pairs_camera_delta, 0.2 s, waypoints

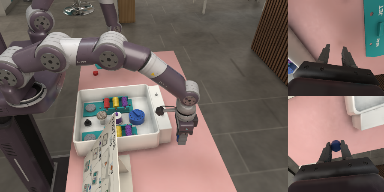R 140 159 885, -1 75 66, -4 -66 75, 31. L -151 -181 1332, 0 76 65, 38 -60 70, 40. Base. Camera 1637, 0 -75 -66

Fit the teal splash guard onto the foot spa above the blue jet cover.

R: position x=+0 y=+0 z=+0 grip=-8 | L: position x=+0 y=-23 z=+41 rotation rx=+0.5 ry=-5.3 rz=-4.5 | base forward=+0 left=+0 turn_left=+0.0
